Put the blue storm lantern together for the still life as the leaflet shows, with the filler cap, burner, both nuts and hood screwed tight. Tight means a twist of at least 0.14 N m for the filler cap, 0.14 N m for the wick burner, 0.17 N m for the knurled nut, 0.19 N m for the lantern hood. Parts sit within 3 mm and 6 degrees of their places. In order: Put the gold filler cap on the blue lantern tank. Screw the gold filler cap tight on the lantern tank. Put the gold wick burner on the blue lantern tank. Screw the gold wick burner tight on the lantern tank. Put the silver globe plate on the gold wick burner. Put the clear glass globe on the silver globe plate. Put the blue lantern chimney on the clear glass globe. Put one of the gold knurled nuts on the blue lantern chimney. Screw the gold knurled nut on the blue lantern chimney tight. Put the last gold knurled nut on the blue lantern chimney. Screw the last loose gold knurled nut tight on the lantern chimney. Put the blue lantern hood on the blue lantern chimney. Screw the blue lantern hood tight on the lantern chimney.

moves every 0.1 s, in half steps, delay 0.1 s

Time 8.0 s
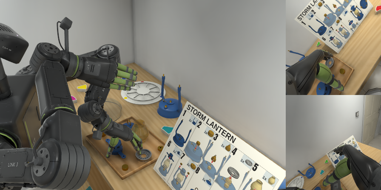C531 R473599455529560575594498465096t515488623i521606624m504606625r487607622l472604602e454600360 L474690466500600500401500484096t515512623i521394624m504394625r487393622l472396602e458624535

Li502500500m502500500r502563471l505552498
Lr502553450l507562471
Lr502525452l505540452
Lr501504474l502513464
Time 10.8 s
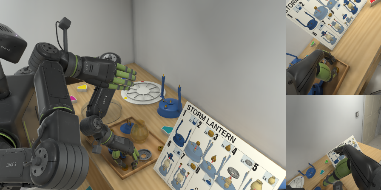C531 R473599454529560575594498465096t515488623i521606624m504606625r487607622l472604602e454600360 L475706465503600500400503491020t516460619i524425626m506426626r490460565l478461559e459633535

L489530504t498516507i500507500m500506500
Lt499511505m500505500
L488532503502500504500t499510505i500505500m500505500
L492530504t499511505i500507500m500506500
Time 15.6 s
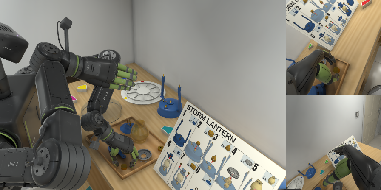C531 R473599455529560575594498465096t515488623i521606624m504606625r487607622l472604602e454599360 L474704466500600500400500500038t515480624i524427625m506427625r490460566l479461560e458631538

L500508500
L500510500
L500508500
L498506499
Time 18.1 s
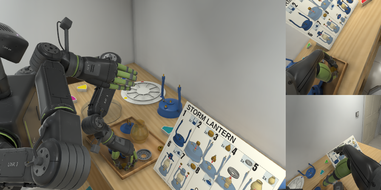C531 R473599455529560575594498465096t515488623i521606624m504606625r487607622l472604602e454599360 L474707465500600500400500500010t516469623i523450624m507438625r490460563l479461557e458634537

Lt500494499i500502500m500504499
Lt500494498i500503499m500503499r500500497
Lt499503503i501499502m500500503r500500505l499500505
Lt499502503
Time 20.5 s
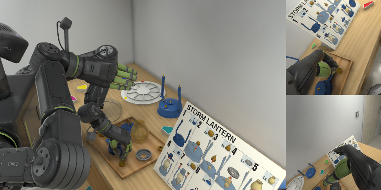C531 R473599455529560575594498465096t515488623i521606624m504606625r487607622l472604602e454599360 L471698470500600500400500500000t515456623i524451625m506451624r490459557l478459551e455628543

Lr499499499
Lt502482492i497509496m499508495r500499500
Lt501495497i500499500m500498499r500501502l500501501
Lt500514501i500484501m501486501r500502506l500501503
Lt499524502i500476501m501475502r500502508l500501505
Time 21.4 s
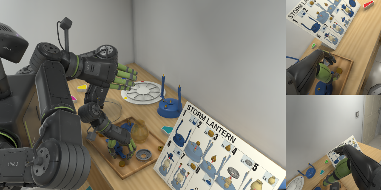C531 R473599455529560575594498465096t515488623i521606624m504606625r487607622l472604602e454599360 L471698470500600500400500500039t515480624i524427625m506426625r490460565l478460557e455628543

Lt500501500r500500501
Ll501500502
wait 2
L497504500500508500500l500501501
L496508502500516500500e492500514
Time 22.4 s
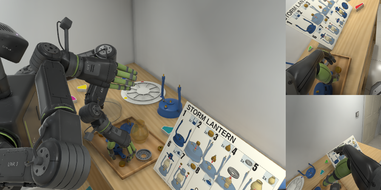C531 R473599455529560575594498465096t515488623i521606624m504606625r487607622l472604602e454599360 L470701470500600500401500513040t515481624i523426625m506426625r490460566l478461560e453629546

hold
L500502500
L498498499
hold
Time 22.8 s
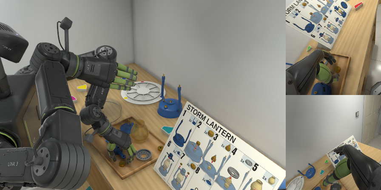C531 R473599455529560575594498465096t515488623i521606624m504606625r487607622l472604602e454599360 L471703471500600500401500513040t515481624i523426625m506426625r490460566l478461560e453630547

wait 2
L497504500
L497508500
L498510499
L498510499
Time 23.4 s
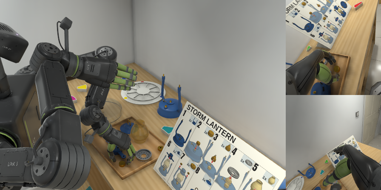C531 R473599455529560575594498465096t515488623i521606624m504606625r487607622l472604602e454599360 L471704471500600500401500513040t515481624i523426625m506426625r490460566l478461560e453632546

L497510500
L499510502
L500508500
L500504500
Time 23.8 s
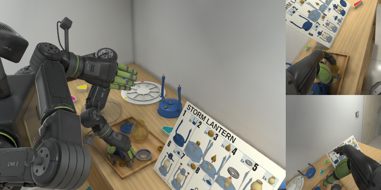C531 R473599455529560575594498465096t515488623i521606624m504606625r487607622l472604602e454599360 L471707471500600500401500513040t515481624i523426625m506426625r490460566l478461560e453633546

hold
hold
Lt500495500i500504500m500505500
hold
Li500504500m500505500
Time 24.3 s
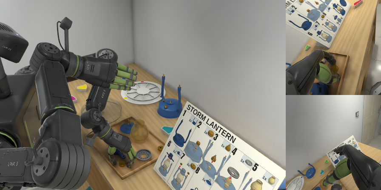C531 R473599455529560575594498465096t515488623i521606624m504606625r487607622l472604602e454599360 L471707470500600500401500513038t515480624i523427625m506427625r490460566l478461560e453634546

Lt500496500i500504500m500505500
Li500504500m500505500
Lt500496500i500504500m500505500
Lt500496500i500504500m500505500
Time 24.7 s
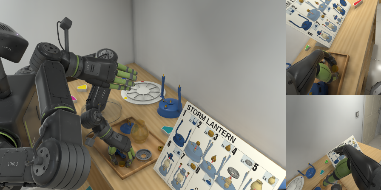C531 R473599455529560575594498465096t515488623i521606624m504606625r487607622l472604602e454599360 L471707471500600500401500513026t515474624i523432625m506434626r490460566l478461560e453634546

Lt500496500i500504500m500505500
Lt500501500i500504500m500501499
Li500504500m500500499
Li500504500
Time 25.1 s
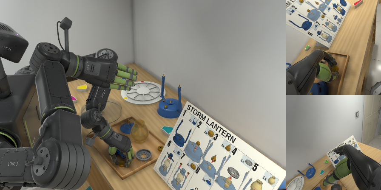C531 R473599455529560575594498465096t515488623i521606624m504606625r487607622l472604602e454599360 L471707471500600500401500513021t515473625i523437625m506437626r490460566l478461560e453634546

Li500504500
Lt500495499i500500499m500502499
Lt501489498i499502499m500504499r500499498l501499498
Lt501487497i499503498m500505498r500500497
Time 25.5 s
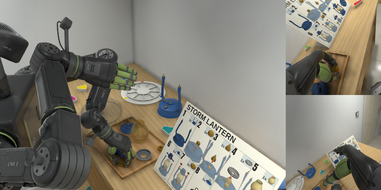C531 R473599455529560575594498465096t515488623i521606624m504606625r487607622l472604602e454599360 L471707471500600500401500513021t515474624i524440625m506437625r490460566l478461560e453634546

Lt501487497i499506499m500506498r500500497l501500497
Lt501486496i499507498m500507497r500500497l501500497
Lt501486496i499508498m499508497r500500497
Lr500500497l500500498
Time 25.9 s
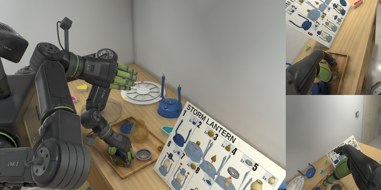C531 R473599455529560575594498465096t515488623i521606624m504606625r487607622l472604602e454599360 L471707471500600500401500513018t516471624i523440625m507437625r490460562l479461556e453634546

Lr500500497l500500498
Lm500507497l500500498
Lr500499497l500499498
hold
L497486500
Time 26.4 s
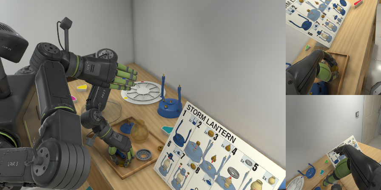C531 R473599455529560575594498465096t515488623i521606624m504606625r487607622l472604602e454599360 L471707471500600500401500513017t516471624i524440625m506438625r490460558l479460553e453634546

L497472500r500499499l500499498
L497464500
L498462503e494472508
L501454508500502500500t500486496i499505498m500508497r499499499e488460516
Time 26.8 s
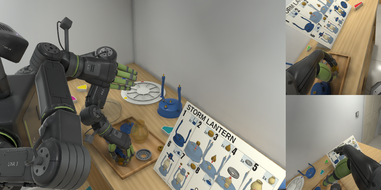C531 R473599455529560575594498465096t515488623i521606624m504606625r487607622l472604602e454599360 L471702471500600500401500513016t516471624i523442625m506437625r490458557l478459551e453629547

L508444516500504500500
L522442537500508500500
L537450561502514501500t500485495r500499499
L543452576500518500500t500484495i499505498m500509496
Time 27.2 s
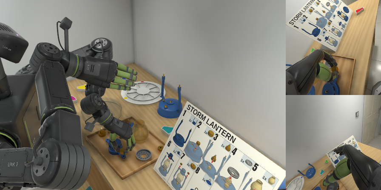C531 R473599454529560575594498465096t515488623i521606624m504606625r487607622l472604602e454599360 L474691477500600500402500518016t516471624i523442624m506437625r490458556l478459551e444621558

L542452583500518500500t500483495i499506498m500510496
L546454585500518500500t501481494i499507497m500511495e418484561
L550456586500518500500t501480493m500512494
L553458586500518500500m499512495
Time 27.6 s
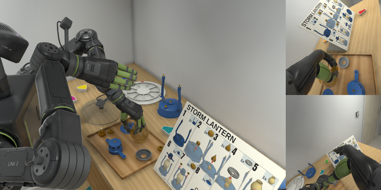C531 R473599455529560575594498465096t515488623i521606624m504606625r487607622l472604602e454600360 L483682493499600500404500530016t515470624i524442624m506437625r490457556l478459551e430618569

L556462588501520498500
L552468590501520498500
L548474592501520498500
L544484591500522500500
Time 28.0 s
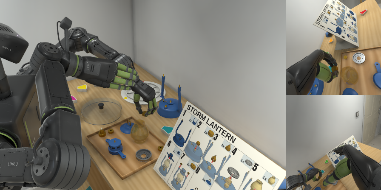C531 R473599455529560575594498465096t515488623i521606624m504606625r487607622l472604602e454600360 L495674512500600500410500543015t516469624i524442624m505437625r490457556l478459551e419620576

L545490592501522498500e498508503
L548492592501520498500
L550490589501520498500
L545494580503520500500
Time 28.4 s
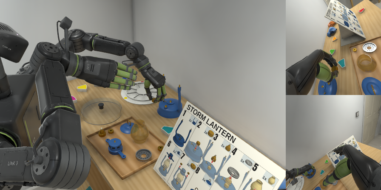C531 R473599455529560575594498465096t515488623i521606624m504606625r487607622l472604602e454599360 L506672533500600499417500556015t516469624i524442624m505437625r490457556l478459551e418622577

L540498573501518498500i498506498m500513494
L536502565501516498500
L532506557501514498500
L522522540503510500500
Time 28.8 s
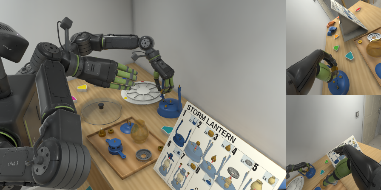C531 R473599455529560575594498465096t515488623i521606624m504606625r487607622l472604602e454599359 L516672550500600499426500567015t516469624i523442624m505437625r490457556l478459551e425625574

L511540521t500482494
L504542508500502500500e512516494
L503538502e509512494
L501530498
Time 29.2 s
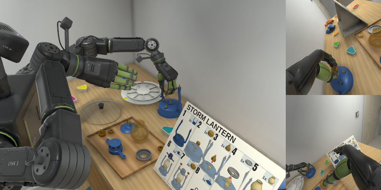C531 R473599455529560575594498465096t515488623i521606624m504606625r487607622l472604602e454599359 L519679556500600500429500570015t516469624i523442624m505437625r490457556l478459551e430629571

L500522497
L497512498
hold
hold
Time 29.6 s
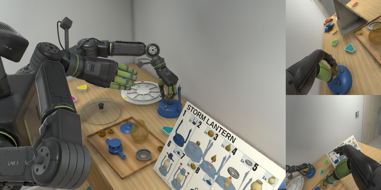C531 R473599455529560575594498465096t515488623i521606624m504606625r487607622l472604602e454599359 L520685556500600500429500571015t516469624i523442624m505437625r490457556l478459551e430631571

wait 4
L498496496t499482494m500514493
hold
L498496496
hold
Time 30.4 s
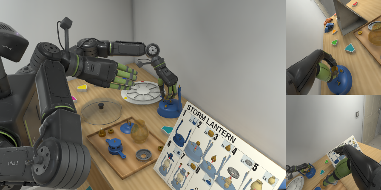C531 R473599455529560575594498465096t515488623i521606624m504606625r487607622l472604602e454599359 L520685556500600500429500571015t515470624i523442624m505437625r490457556l478459551e430630571

hold
L497516498
L496532499
L494532498
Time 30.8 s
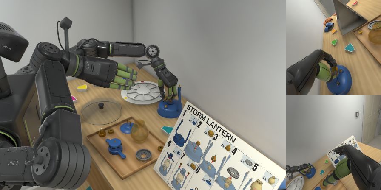C531 R473599455529560575594498465096t515488623i521606624m504606625r487607622l472604602e454599359 L519688555500600500429500571015t515470624i523443624m505437625r490457556l478459551e430631571

L497522498
L498516496
L498512496
L497508498
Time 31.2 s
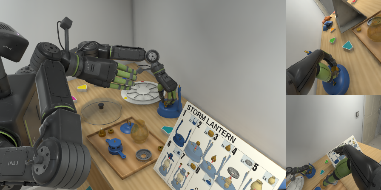C531 R473599455529560575594498465096t515488623i521606624m504606625r487607622l472604602e454599359 L519693555500600500429500571015t515470624i523443624m505437625r490457556l478459551e430634571

hold
L498496499
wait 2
L498498496
L498500493t499481494i499505499
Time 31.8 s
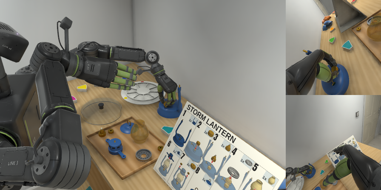C531 R473599455529560575594498465096t515488623i521606624m504606625r487607622l472604602e454599359 L519694555500600500429500570015t515470624i523443624m505437625r490457556l478459551e430634571

hold
L498502496
hold
L500502497
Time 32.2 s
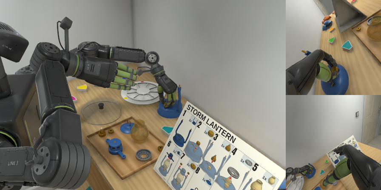C531 R473599455529560575594498465096t515488623i521606624m504606625r487607622l472604602e454599359 L519694555500600500429500570015t514470624i523443625m505437625r490457556l478459551e430635571

L498504499
L498496499
hold
L498498499
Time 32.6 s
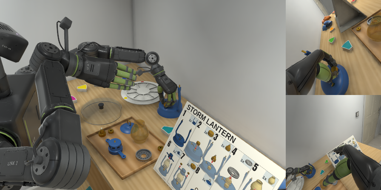C531 R473599455529560575594498465096t515488623i521606624m504606625r487607622l472604602e454599359 L519694555500600500429500571015t514470624i523443624m505438624r490457556l478459551e430635571

L497498498
hold
hold
hold
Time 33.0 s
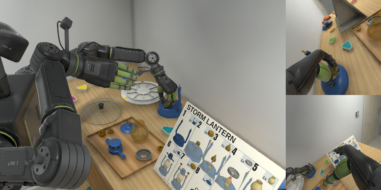C531 R473599455529560575594498465096t515488623i521606624m504606625r487607622l472604602e454599359 L519694555500600500429500570015t514470624i523443624m505437624r490457556l478459551e430635571

L500498497
L501500498
L500500500
L499498502
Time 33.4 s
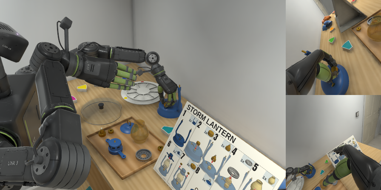C531 R473599455529560575594498465096t515488623i521606624m504606625r487607622l472604602e454599359 L519694555500600500429500571015t514470624i523443624m505437624r490457556l478459551e431635571

L496500502
L494500501500502500500
hold
L494500498500504500500
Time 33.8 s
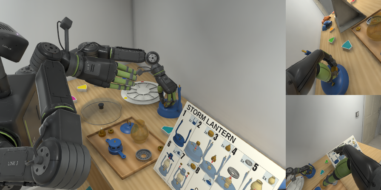C531 R473599455529560575594498465096t515488623i521606624m504606625r487607622l472604602e454599359 L519694555500600500430500571015t514470624i523443624m505437624r490457556l478459551e430635571

L494500495
L494500495500504500500
L496500495502506501500
L500498493500506500500
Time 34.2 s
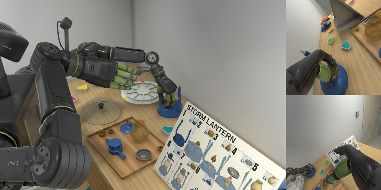C531 R473599455529560575594498465096t515488623i521606624m504606625r487607622l472604602e454599359 L518695555500600500432500573015t514470624i523443624m505437624r490457556l478459551e430635571

L502496494500506500500
L502498494501508498500t501480493
L505498494501510498500
L505498496500510500500
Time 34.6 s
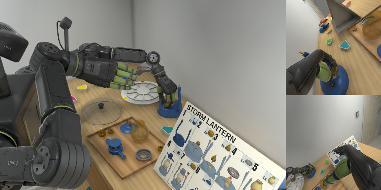C531 R473599455529560575594498465096t515488623i521606624m504606625r487607622l472604602e454599359 L519695555500600500436500577015t515471624i523443624m505438624r490457556l478459551e432636570

L504498498500510500500
L503498500500510500500
L501498498500510500500
L498498499498512499500t497479493m500511495
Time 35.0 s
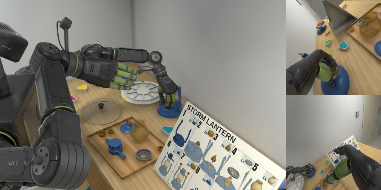C531 R473599455529560575594498465096t515488623i521606624m504606625r487607622l472604602e454599359 L519695555499600500442499581015t517471624i523443625m505439624r490457556l478459551e434637568

L498498499500512497500
L498500499501512498500
L500498497500510500500
L500498497
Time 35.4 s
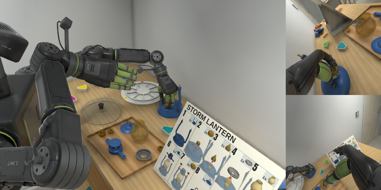C531 R473599455529560575594498465096t515488623i521606624m504606625r487607622l472604602e454599359 L519695555500600500449500586015t516471624i523443625m505438624r490457556l478459551e436637567

hold
hold
L500496497
L500494497
